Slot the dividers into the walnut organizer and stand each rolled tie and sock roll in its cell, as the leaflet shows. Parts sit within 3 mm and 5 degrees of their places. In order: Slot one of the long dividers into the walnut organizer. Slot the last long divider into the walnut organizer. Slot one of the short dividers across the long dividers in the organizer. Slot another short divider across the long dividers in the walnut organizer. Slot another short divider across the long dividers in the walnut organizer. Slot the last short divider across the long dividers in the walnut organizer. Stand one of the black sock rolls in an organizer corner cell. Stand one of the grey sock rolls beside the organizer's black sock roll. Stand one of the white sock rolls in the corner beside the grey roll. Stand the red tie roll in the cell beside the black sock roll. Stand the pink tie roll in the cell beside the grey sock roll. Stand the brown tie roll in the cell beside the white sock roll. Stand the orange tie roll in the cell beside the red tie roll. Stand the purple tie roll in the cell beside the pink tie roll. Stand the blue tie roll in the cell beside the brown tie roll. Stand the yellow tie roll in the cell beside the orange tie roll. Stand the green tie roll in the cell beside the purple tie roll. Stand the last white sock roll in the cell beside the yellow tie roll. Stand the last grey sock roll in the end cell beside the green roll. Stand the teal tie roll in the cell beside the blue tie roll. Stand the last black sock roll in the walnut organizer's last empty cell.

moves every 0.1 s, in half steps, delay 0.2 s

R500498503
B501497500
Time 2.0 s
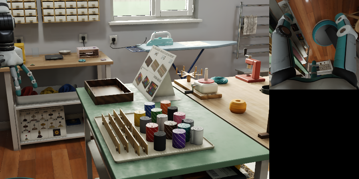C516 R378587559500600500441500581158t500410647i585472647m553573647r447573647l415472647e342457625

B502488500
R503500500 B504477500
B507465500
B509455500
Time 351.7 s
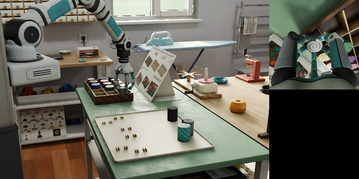C516 R485630701500600500469500595045t500469646i529491647m518524646r482525646l471490647e438499641

R499504496
R499504498
R499498498
hold
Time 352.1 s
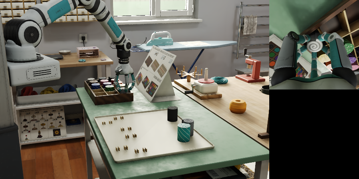C516 R485631701500600500469500595045t500469646i529491647m518524646r482525646l471490647e438500642

Rm490489494r509488494
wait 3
Rt500507497i490503496m494492496r506492496l511503495
Rt500502499i497501499m499498499r501498499l503501499
Rt500499500i501500500m500501500r500501500l499500500
hold
Rt500499500i501500500m500501500r500501500
Rt500499500l499500500
Rt500497500i503499500m502503500r498502500l497499500
Rr498503500l497499500
Rr498502500
Ri502499500
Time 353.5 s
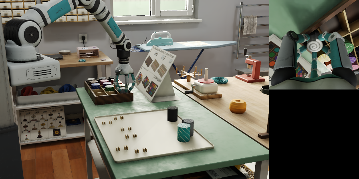C516 R485631701500600500469500595051t500466646i532490647m520527646r481527647l468490647e438500642

hold
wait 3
R500480497
R501460494
R508448480500502500500
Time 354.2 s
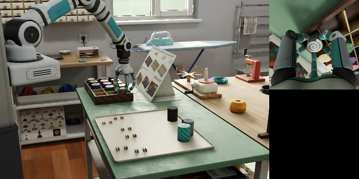C516 R485631701500600500469500595056t500464646i535489647m521529647r479529647l466489647e438500642

R517446463500506500500t500499500m501501500r499501500l499500500
R533456437500518500500
R545470416500528500500t500499500
R551482407500532500500
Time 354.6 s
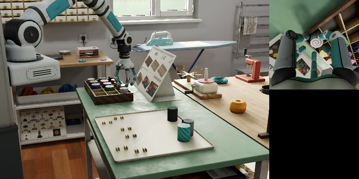C516 R487622697500600500471500596056t500464646i535489647m521529647r479529647l466489647e437492638

R553490405500532500500
R551494404500532500500
R552494401500532500500
R552496401500532500500
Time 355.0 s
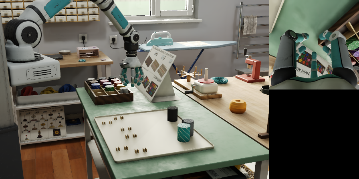C516 R498617679500600500493500600058t500463646i535489647m522530647r478530647l465489647e442486628

R552498401498532501500
R552496401497532500500
R550496402499532498500
R551498404500532500500
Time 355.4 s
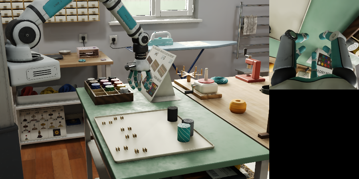C516 R510617658499600501518500598058t500463646i535489647m522530647r478530647l465489647e448484617

R551498404500532500500
R551498404499532498500
R553498405499532498500
R551500407500532500500
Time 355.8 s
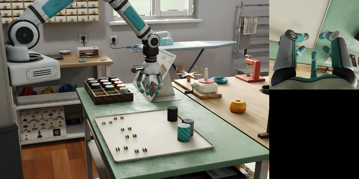C516 R522617637499600501541500591058t500463646i535489647m522530647r478530647l465489647e453484607

R550502405500532500500
R551502404499530498500
R551502404499532498500
R549502403500532500500
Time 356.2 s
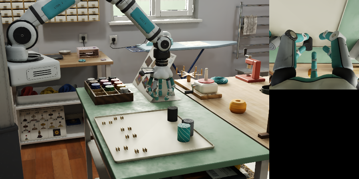C516 R533617617500600501562500579058t500463646i535489647m522530647r478530647l465489647e459487597

R547500404500532500500
R550502405499532498500
R548504409497530500500
R543510420497524500500
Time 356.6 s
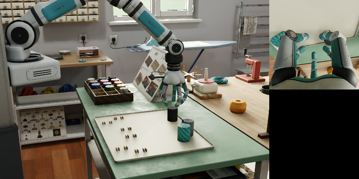C516 R545618596500600501579500562058t500463646i535489647m522530647r478530647l465489647e464493587

R535514433499518498500
R526518447502510499500
R518518460
R509510479499500498500
